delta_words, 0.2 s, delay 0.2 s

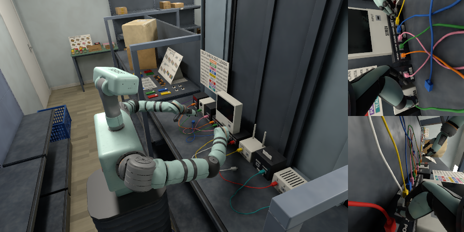R 276 834 1039, 64 72 26, -35 -3 94, 4, tips 17 27 104, 13 49 105, 6 37 52. L 78 811 1277, 12 71 70, -99 1 17, 21, tips 13 -16 104, 13 -62 105, 6 -37 62. Base. Camera 882, -4 53 85, 100 7 0

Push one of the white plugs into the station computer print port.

R right 11 down 2 away 1 tipaway 0 close 4t499524490i505475488m500500500 L right 2 down 1 tipaway 0 close 1t500500500m500500500 B500500500
